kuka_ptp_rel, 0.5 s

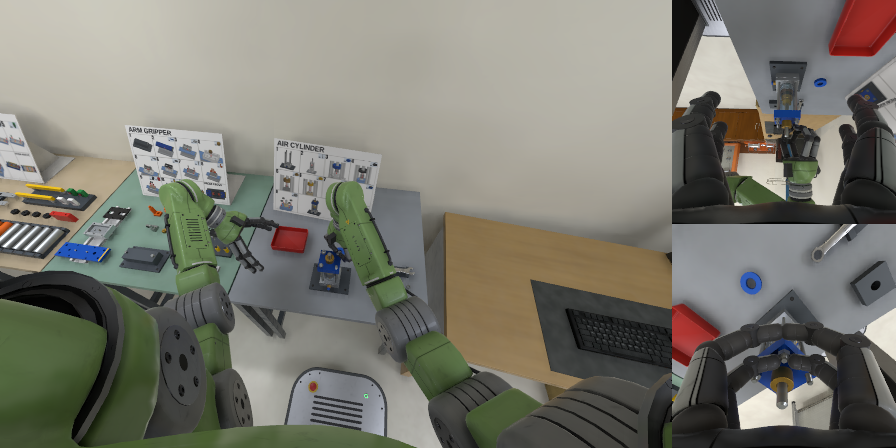R joints -30 9 41 57 128 138 -72, 496 47 150, -1 0 -100, -65 -76 0, 0, tips 18 -7 130, 18 5 130, -18 12 131, -18 -12 131. L joints 34 -11 75 35 142 165 -96, 449 280 202, 0 -64 -76, 100 0 0, 126, tips 18 74 147, 18 -74 147, -18 -74 147, -18 74 147. Torso joints 823. Base. Camera 105 12 840, 58 8 -81, 14 -99 0

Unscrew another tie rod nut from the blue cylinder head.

R: PTP_REL {A1 -0.52, A2 0.70, A3 1.86, A4 -3.89, A5 1.41, A6 -2.07, A7 -18.85}
R: SET_thumb({thumb_x 0.0, thumb_y 3.4, thumb_z -2.9})
R: SET_index({index_x 0.0, index_y -4.5, index_z -4.5})
R: SET_middle({middle_x 0.0, middle_y -4.1, middle_z -3.4})
R: SET_ring({ring_x 0.0, ring_y 4.9, ring_z -3.5})
